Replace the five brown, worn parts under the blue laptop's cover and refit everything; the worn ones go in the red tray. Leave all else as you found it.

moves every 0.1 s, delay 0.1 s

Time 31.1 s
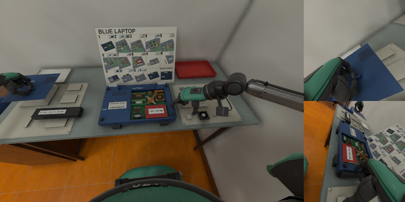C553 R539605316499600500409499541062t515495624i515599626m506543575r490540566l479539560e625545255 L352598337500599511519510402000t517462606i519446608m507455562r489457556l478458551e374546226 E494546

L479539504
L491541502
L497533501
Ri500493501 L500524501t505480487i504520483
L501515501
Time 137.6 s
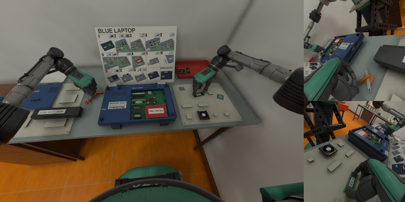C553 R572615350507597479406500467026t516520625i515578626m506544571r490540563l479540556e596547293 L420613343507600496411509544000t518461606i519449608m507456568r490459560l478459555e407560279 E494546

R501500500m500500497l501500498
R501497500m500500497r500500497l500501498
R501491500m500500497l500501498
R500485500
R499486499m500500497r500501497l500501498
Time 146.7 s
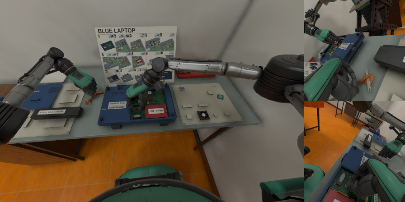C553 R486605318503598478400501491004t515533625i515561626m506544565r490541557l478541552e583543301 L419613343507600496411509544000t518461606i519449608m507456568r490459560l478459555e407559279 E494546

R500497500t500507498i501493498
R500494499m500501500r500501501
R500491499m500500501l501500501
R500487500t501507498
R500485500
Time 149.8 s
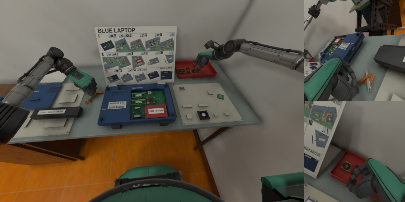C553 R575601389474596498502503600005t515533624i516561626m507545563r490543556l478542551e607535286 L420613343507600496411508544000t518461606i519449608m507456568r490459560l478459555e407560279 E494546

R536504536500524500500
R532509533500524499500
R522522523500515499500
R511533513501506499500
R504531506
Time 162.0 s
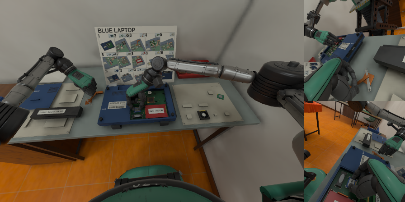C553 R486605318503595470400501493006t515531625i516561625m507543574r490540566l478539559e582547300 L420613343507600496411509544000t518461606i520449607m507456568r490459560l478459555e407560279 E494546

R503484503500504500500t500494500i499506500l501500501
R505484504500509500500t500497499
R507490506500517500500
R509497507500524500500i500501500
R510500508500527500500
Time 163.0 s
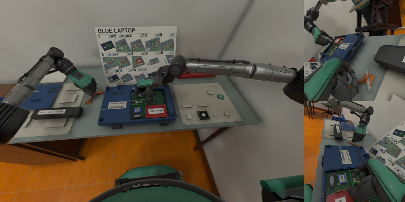C553 R494600326483596476423502563013t515527624i515567625m507543574r490540566l479539560e599539293 L420613343507600496411509544000t518461606i520449607m507456568r490459560l478459555e407559279 E494546

R510501508500527499500
R510502508500527499500
R510501508500528500500
R510501508500528500500e501504499
R509501508501526500500e497503502
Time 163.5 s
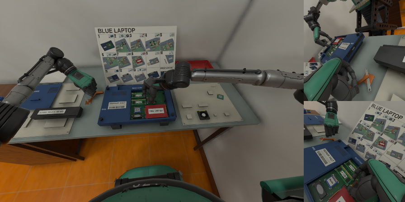C553 R500601331475596488464502593013t515527624i515567625m507543574r490540566l479539560e602541290 L419613343507600496411509544000t518461606i520449607m507456568r490459560l478459555e407559279 E494546

R508501508501523499500
R506501505500517499500
R503500503500510500500
R501500501500505500500
hold
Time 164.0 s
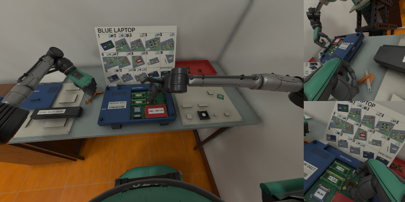C553 R502601334473596496490501599013t515527624i515567625m507543574r490540566l479539560e600542291 L420613343507600496411509544000t518461606i520449607m507456568r490459560l478459555e407560279 E494546

Li500501499
R500500500
R500501500
R501508499
R502515498500501500500
R502515499
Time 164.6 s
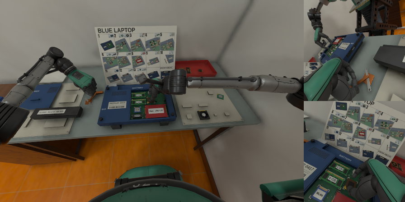C553 R503604333473596496491501600013t515527624i515567625m507543574r490540566l479539560e600544291 L420613343507600496411509544000t518461606i519449607m507456568r490459560l478459555e407560279 E494546

R500510499 Li500502499
R500505500
hold
Rt500504499i500495499m500500499r500500499l500500499
Rt500509498i501491498m500500497r500500497l500500497
Rt501513497i502487496
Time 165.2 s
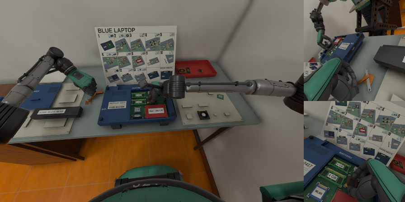C553 R503607333473596497492501600011t515528623i515565625m507544573r490540565l479539559e600545291 L420613343507600496411509544000t518461606i519449607m507456568r490459560l478459555e407560279 E494546

Rt501512497m500500497r500500497
R500501499m500500497r500500497l501501497
Rm500500497r500500497
R500499499i501489497m500500497r500500497
R500498499m500500497r500500497l500500498
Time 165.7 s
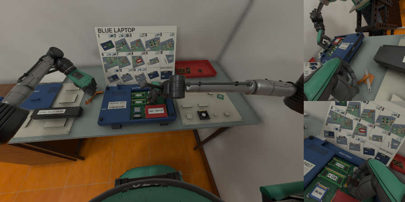C553 R503607333473596497492501600008t516530623i516563624m507544569r490540561l479540555e600545291 L420613343507600496411509544000t518461606i519449607m507456568r490459560l478459555e407560279 E494546

R500497500t500508498i501491498m500500497l500500498
Rt501510498i502490497m500500497r500501497l500500498
R500496499t501511497i502489496m500500497l500501498
Ri502489497
R500496500m500501498r499501499
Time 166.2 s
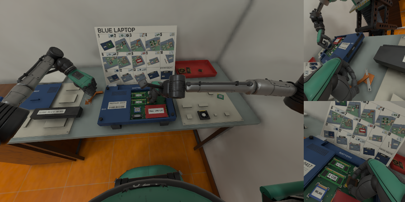C553 R503606333473596497492501600008t515530624i516563625m507544564r490541557l479541552e600545291 L419613343507600496411509544000t518461606i519449607m507456568r490459560l478459555e407559279 E494546

R500497500t501506498i501494498l500501499
R500494500t500502499i500497499r499502499
R501491500m500500501r500502500l500500501
R501487500r500501501
R500485499m500500502e500490501
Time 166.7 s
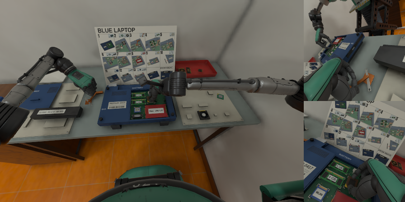C553 R503602333473596497492501600009t515530623i516563625m507544564r490543557l478541552e600544291 L420613343507600496411509544000t518461606i519449607m507456568r490459560l478459555e407560279 E494546

R500490499
R500496500
hold
hold
R507491505
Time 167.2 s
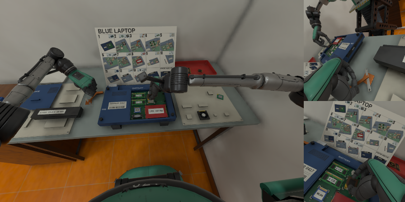C553 R503600333473596497492501600009t515530623i516563625m507545565r490542557l478541552e600542291 L420614343507600496411509544000t518461606i519449607m507456568r490459560l478459555e407560279 E494546

R515485510500501500500
R527489518500502500500
R538499525500502500500
R543503530500502501500
R543503530500502501500t500504499
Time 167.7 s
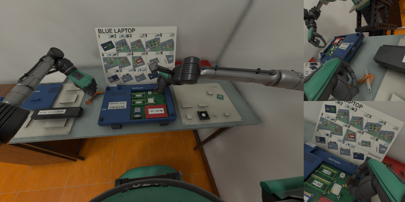C553 R519597344473596497494501600009t515530623i516563625m507545565r490542557l478541552e609539283 L419614343507600496411509544000t518461606i519449607m507456568r490459560l478459555e407560279 E494546

R542502529500503501500t500505499i500495499
R543502529500503501500t501507499i501494498m500500499r500500499l500500499e511494487
R543503530500503501500t501505499i501495498r500501499
R542503531t500506499i501493498m500500498
R540503533501503500500t500508498i501492498r500501499
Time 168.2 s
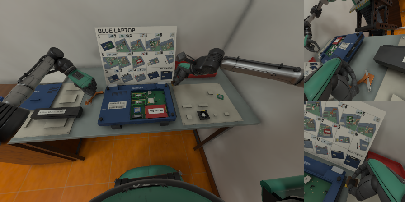C553 R541598359471596497498502600009t516530624i516563624m507545564r490543557l478541551e615537276 L419613343507600496411509544000t518461606i519449607m507456568r490459560l478459555e407560279 E494546

R538503535501503500500t500509497i501491497
R537503536500503501500t501511497i502490497
R535504537500503501500
R534504539501503500500
R533504540501503500500e485502518
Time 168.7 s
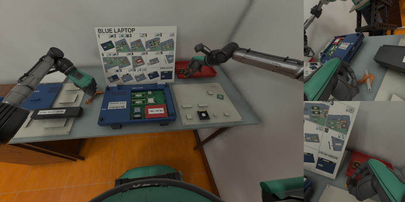C553 R561601379470595499503502600009t515530624i516563625m507545563r490543556l478541551e612539280 L419613343507600496411508544000t518461606i519449607m507456568r490459560l478459555e407560279 E494546

R532504541
R531504541501503500500
R530508539501503500500
R528511537501503500500
R519523525
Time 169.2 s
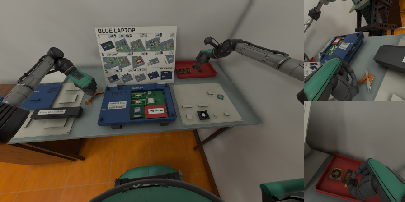C553 R578604400468595501507502600009t515530624i516563625m507545563r490543556l478541551e597543293 L419613343507600496411508544000t518461606i519449607m507456568r490459560l478459555e407560279 E494546

R509533512
R503530504500501499500
R500520501
R500509500t501509498i501492498
Rt500506498i500494498
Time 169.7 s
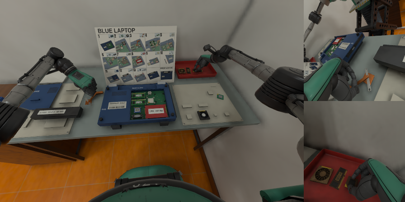C553 R580616403468595501508502600009t515530624i516563625m507545563r490543556l478541551e587550297 L419614343507600496411509544000t518461606i519449607m507456568r490459560l478459555e407560279 E494546

Rt500503499i500497499m500500502r500499501l501500501
Rt500496500i499504500m499499506r500497504l501500503
Rt500491501i500509501m500497508r500498508l500499505
Rt499490501i499510501m499499508r500499505l500499504 Lt500498499i500503499
Rt499491501r500500503
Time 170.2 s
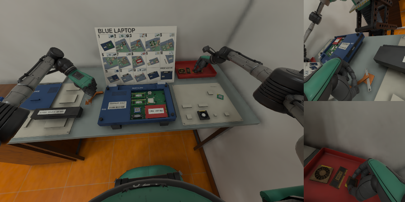C553 R580616403469595501508502600015t516526624i516569625m506542569r490541562l478541555e587550297 L420614343507600496411509544000t518461606i519449607m507456568r490459560l478459555e407559279 E494546

R500501499t499493500m500501504r500500502l500500502 Li500502499
hold
Rt500496500r500500502
R500501500i500499500r500500502l501500501
Rt500499501
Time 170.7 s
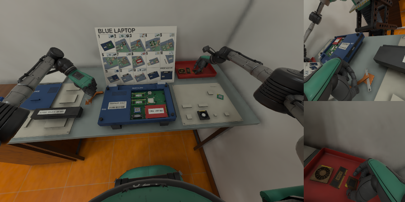C553 R580616403469595501508502600025t515518624i515573626m506543574r490541565l478540558e587550297 L420614343507600496411509544000t517461606i519449608m507456568r490459560l478459555e407560279 E494546

Rt500499500l501499502
Rt500505500i500494499m500501499l500499501
R500499500t500503500i500500499m500501500 Lt500499500
R500488499i500501500
R501474498t500502500i500499501
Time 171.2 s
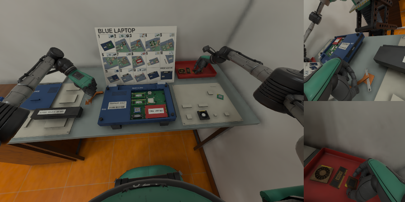C553 R580615403469595501508502600022t515521624i515572625m507544574r490541566l478539559e589549297 L420614343507600496411509544000t517461606i519449608m507456568r490459560l478459555e407560279 E494546

R504470491500507500500t500505500e533478485
R506476482500514500500i500495500
R508489475499521501500t500502500
R508497473499525501500t500505499i500492498m500500499r500500499
R508501472499527500500t500501500i500498500m500499500r500499500
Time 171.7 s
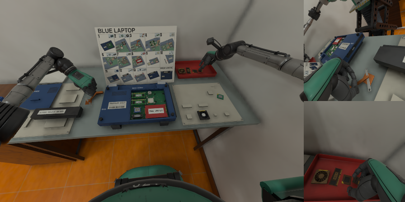C553 R585605392472595511541502591013t515527624i515565625m507544574r490541566l478539559e607539286 L419613343507600496411509544000t517461606i519449608m507456568r490459560l478459555e407559279 E494546

R509501472499528500500t500506499i501494499m500500499r500500499
R510500472499528500500t500500501i500503501m500500501r500500501
R510501471498528500500t500499500
R510501471498528500500e507496491
R511501472499528500500e504496495
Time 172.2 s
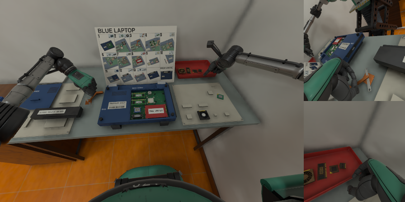C553 R590606378481596522578502562013t515527624i515567626m507544574r490540566l478539559e614536278 L419613343507600496411509544000t517461606i519449608m507456568r490459560l478459555e407560279 E494546

R511500472499528499500
R511501472498528499500
R511502472498529500500
R511502472498529500500
R511501472498529499500
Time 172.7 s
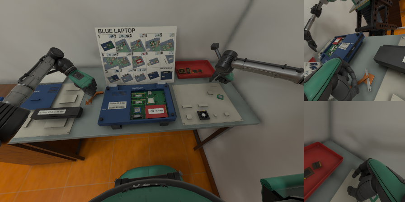C553 R596606363495596528599501515014t515527624i515567626m507544574r490540566l478539559e615537276 L420614343507600496411509544000t517461606i519449608m507456568r490459560l478459555e407560279 E494546

R510501472498528499500
R510502472498528500500e497500504
R510502473498528500500
R508504480498522500500
R505508487498515500500
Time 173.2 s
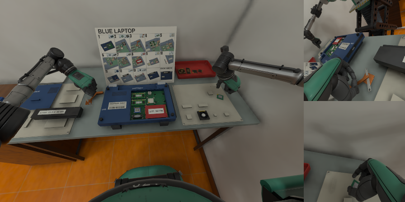C553 R602608349511596525594499465014t515526624i515567626m507544574r490540566l478539559e615538277 L419614343507600496411509544000t517461606i519449608m507456568r490459560l478459555e407559280 E494546

R502507493
R500503498499503500500
R500500499
hold
R500500499
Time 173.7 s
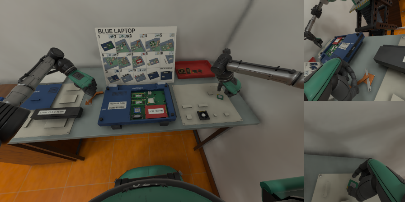C553 R603609348512596524592498460014t515526624i515567626m507544574r490540566l478539559e614539278 L420614343507600496411509544000t517461606i519449608m507456568r490459560l478459555e407559279 E494546

R500507496499499500500
R499515491
R499517492
R500514497
R500509500
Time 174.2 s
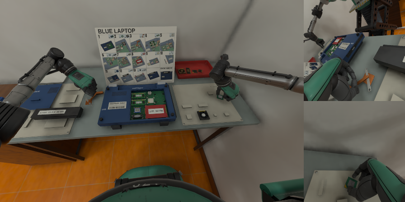C553 R603615345512597523592498461014t515526624i515567626m507544574r490540566l478539559e614541277 L419614343507600496411509544000t517461606i519449608m507456568r490459560l478459555e407559279 E494546

R500503500
hold
Rt500502501i500497500
Rt500504500i500494500 Lt500498499
Rt500505500
Rt499506500i500494500
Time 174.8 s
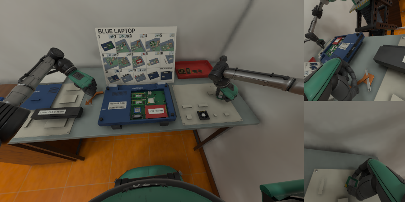C553 R602616345512597523592498461009t516529625i515562626m507544574r490540566l478539559e614541277 L420614343507600496411509544000t517461606i519449608m507456568r490459560l478459555e407560280 E494546

Rt499500500i500494500
Ri501493500
Rt500506498i501494498r500500499
Rt501512497i502490496m500500497r500500497l501500498
Rt501518495i502485494
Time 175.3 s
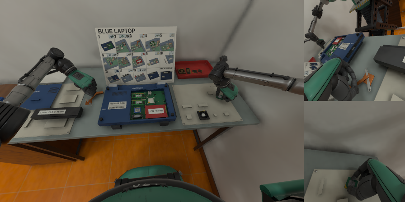C553 R602616345512597523592498461009t515528625i516560626m507544573r490540565l479539558e614541277 L420614343507600496411509544000t517461606i519449608m507456568r490459560l478459555e407560280 E494546

Rm500500497r500500497l501501497
Rm500500497r500500497
R500498499m500500497r500500497l501500498
R500494500m500500497r500500497l500500498
R501487500t501515496i502487495m500500497r500500497l500500498
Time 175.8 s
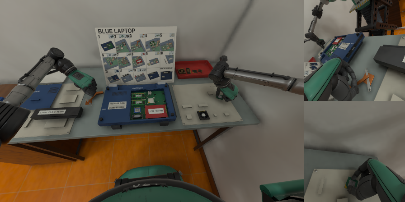C553 R602614345512597523592498461009t515528625i515560626m507544569r490540561l479540555e614541277 L419614343507600496411509544000t517461606i519449608m507456568r490459560l478459555e407560279 E494546

R500484500t501511498i502491497m500500497l500500498
R500488500t501509498i501492497m500500497r500501497l500501498
Rm500500497r500501498
hold
Ri501492498m500500499r499501500
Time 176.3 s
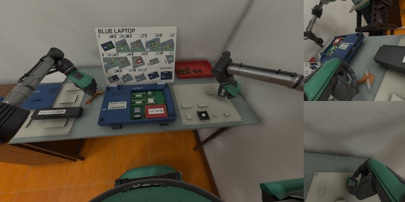C553 R603610345512597523592498461009t515528625i515560626m507544565r490541558l479541552e615539276 L419614343507600496411509544000t517461606i519449608m507456568r490459560l478459555e407559279 E494546

R498500499500499500500
R488497498500493500500
R477493496500485500500e503495497
R466490495500478500500e504493496
R459488494501473500500t501510497m500500501e504496495
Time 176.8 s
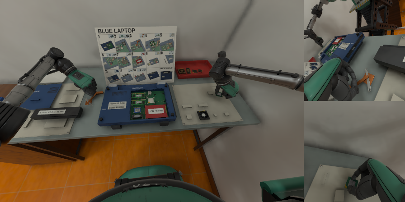C553 R591607344505597525599498486009t515529625i515561626m507544565r490542558l478541552e616538275 L420614343507600496411509544000t517461606i519449608m507456568r490459560l478459555e407560279 E494546

R457487494501471500500t501511497i502490496m499500500r500501499e503496496
R457488494500471501500t501510498i502491497e502496497
R457488494500471501500t500509498i501492497e501497498
R456488494501471501500e501497499
R456489494501471501500t501510497i501490497e499497501
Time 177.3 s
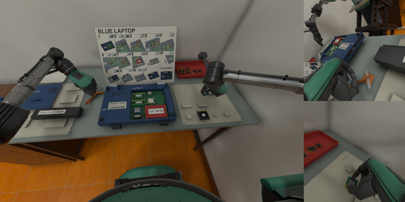C553 R567601341490596525592500539009t515529625i515561626m506544565r490542557l478541552e617535274 L420613343507600496411509544000t517461606i519449608m507456568r490459560l478459555e407559279 E494546

R456488494500471501500t501512497i502489497m500500499e498497502
R458488494500471501500t501513496i502487496l500500499e499496501
R460490495501471501500t501515496i502486495m500501499r500501499
R458493495501473501500t502516495i502484494l500501499
R453497494500475501500t502517495m500501499
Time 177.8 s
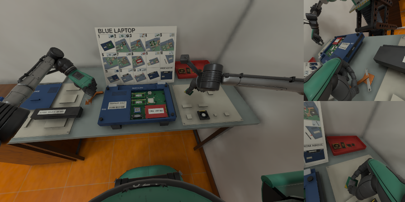C553 R546596339479596517564500577009t514529625i515561626m506545564r490543557l478541551e616534276 L419613343507600496411509544000t517461606i519449608m507456568r490459560l478459555e407560279 E494546

R449500494500475501500r500500499
R448501494500474501500e485499519
R449502494500473501500e483499519
R449501494500473501500e482499519
R451502494500473501500e481501518
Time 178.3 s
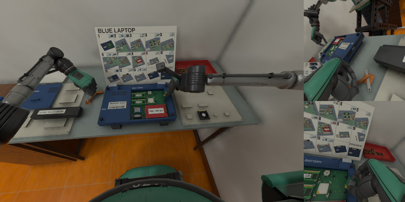C553 R518597335473596504520501598009t514529625i515561626m506545563r490543556l478542551e607535286 L419613343507600496411509544000t517461606i519449608m507456568r490459560l478459555e407560279 E494546

R455503495500474501500e481500517
R467510497500482501500
R481517499500492500500
R493514499
R499505499500500501500t501515496i502486496
